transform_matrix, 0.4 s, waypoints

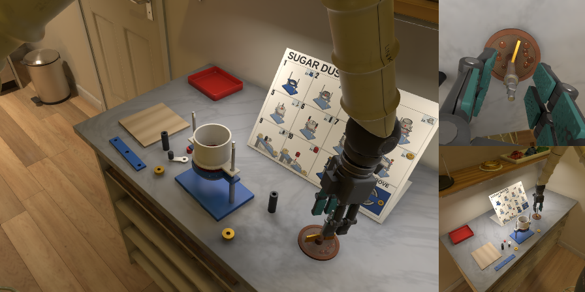R 460 -724 89, -5 9 -99, -85 -52 0, 44. Base. Camera -46 -654 680, 72 25 -65, 33 -94 0
matrix: 0.521 -0.852 -0.054 0.460 -0.847 -0.524 0.092 -0.724 -0.107 -0.002 -0.994 0.089; gripper: 0.044
base: 0.000 0.000 0.000

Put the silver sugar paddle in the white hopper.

matrix: 0.521 -0.852 -0.055 0.460 -0.847 -0.524 0.093 -0.722 -0.108 -0.002 -0.994 0.089
base: 0.000 0.000 0.001
